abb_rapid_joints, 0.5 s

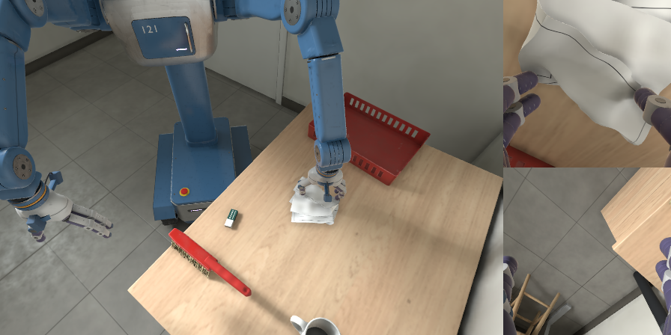R joints 123 0 64 0 -57 -90, 670 -225 199, 2 0 -100, 0 100 0, 126, tips 0 -75 146, 12 74 147, -12 74 147. L joints 114 23 77 -24 -41 75, 551 412 43, -11 8 -99, -23 -97 -6, 88, tips 0 53 145, 12 -52 146, -12 -52 147. Torso joints 590. Camera 997 153 799, -60 6 -80, 13 99 -2
T_ROB_R: MoveAbsJ [123.1,0.0,64.0,0.1,-56.6,-90.1], vmax, fine, tool0;
T_ROB_R: g_MoveTo 126.1;
T_ROB_R: Set_thumb [0.0,-74.9,145.6];
T_ROB_R: Set_index [11.5,73.6,146.7];
T_ROB_R: Set_middle [-11.5,73.6,146.7];
T_ROB_L: MoveAbsJ [114.0,23.3,77.1,-24.1,-41.1,75.0], vmax, fine, tool0;
T_ROB_L: g_MoveTo 88.1;
T_ROB_L: Set_thumb [0.0,52.9,145.4];
T_ROB_L: Set_index [11.5,-52.2,146.4];
T_ROB_L: Set_middle [-11.5,-52.2,147.0];
Set_torso [589.7];

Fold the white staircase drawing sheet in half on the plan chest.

T_ROB_R: MoveAbsJ [123.1,0.1,64.0,0.1,-56.6,-90.1], vmax, fine, tool0;
T_ROB_L: MoveAbsJ [107.3,26.8,64.2,-4.1,-53.0,56.5], vmax, fine, tool0;
T_ROB_L: g_MoveTo 88.3;
T_ROB_L: Set_thumb [0.0,53.1,145.3];
T_ROB_L: Set_index [11.5,-51.9,146.2];
T_ROB_L: Set_middle [-11.5,-52.1,146.9];
